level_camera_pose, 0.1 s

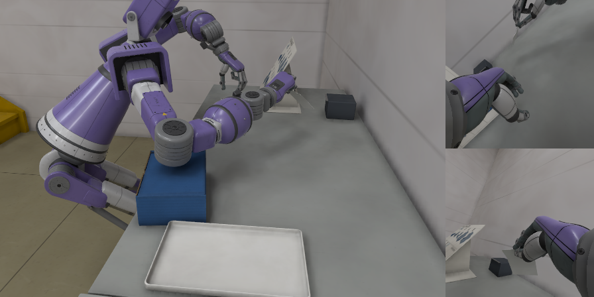R 218 333 1221, 44 46 77, 53 -82 19, 0, tips 15 42 123, 23 51 125, 7 55 124, -10 43 56. L 34 384 1417, -10 99 4, -94 -11 32, 41, tips 15 -19 124, 23 -75 125, 6 -75 125, -10 -40 66. Base. Camera 1300, 0 41 91, 100 -1 0
R554583555544546577553418519000t500500500i500500500m500500500r500500500 L508596604490599504406489532041t500500500i500500500m500500500r500500500 B500500500

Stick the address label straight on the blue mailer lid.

R548583548540545580553418520000t502513495i498491496m499494497 L508596604490599504406489532042
